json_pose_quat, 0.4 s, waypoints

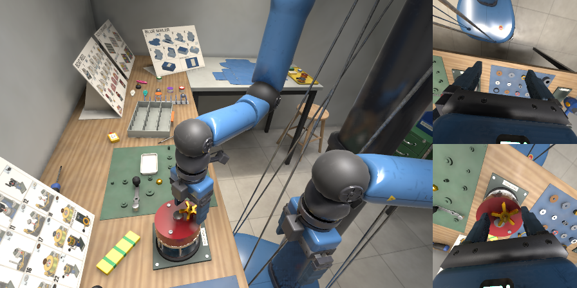R 351 32 147, 0 0 -100, -60 80 0, 68. L 159 202 192, 0 0 -100, 0 100 0, 94. Base. Camera 407 399 645, -22 -76 -61, -97 21 9
{"right": {"position": [0.351, 0.032, 0.147], "rotation": [0.000, -0.317, 0.948, -0.001], "gripper": 0.068}, "left": {"position": [0.159, 0.202, 0.192], "rotation": [0.000, 0.000, -1.000, 0.000], "gripper": 0.094}, "base": [0.000, 0.000, 0.000]}

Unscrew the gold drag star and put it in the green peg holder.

{"right": {"rotation": [0.000, 0.118, 0.993, -0.001]}}
